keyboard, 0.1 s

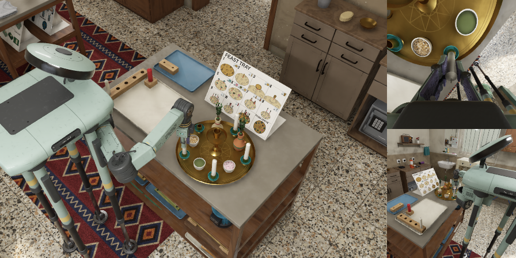R -36 1457 1100, 0 100 0, -24 0 -97, 18. Base. Camera 2377, 0 78 63, 100 -1 0

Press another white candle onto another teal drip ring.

> r1 x8
